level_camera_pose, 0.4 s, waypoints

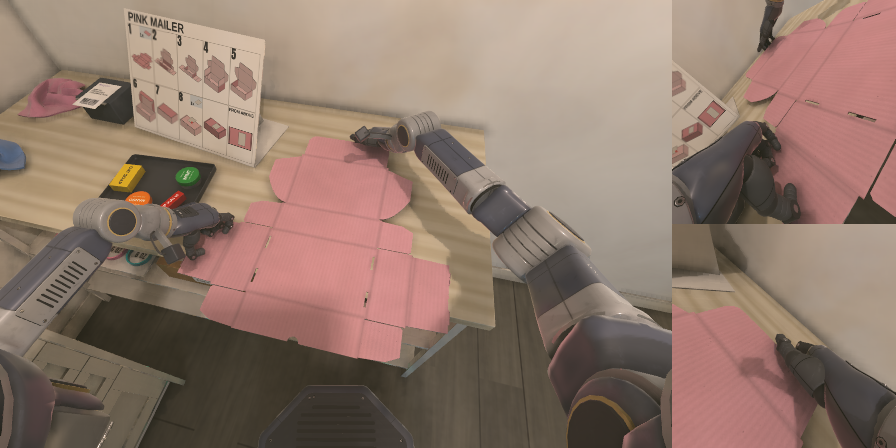R 93 587 614, -18 98 4, -15 -7 99, 0, tips 64 95 79, 23 80 104, 5 84 111, -13 78 106, -32 69 91. L -273 594 359, 0 100 1, -61 1 -79, 34, tips 15 -12 109, 15 -79 110, 6 -44 74, -10 -40 66, -21 -39 60. Base. Head 0 55. Camera 596, 0 82 57, 100 0 0
R523647403482598504485493599000t500500500i500500500m500500500r500500500l500500500 L432648340500600501439501421034t500500500i500500500m500500500r500500500l500500500 B500500500 E500500

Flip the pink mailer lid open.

R520628395482598504486493599000i500499501 L432651339500600500438500421034t500499502i499498502r500499500l500500499 E503499
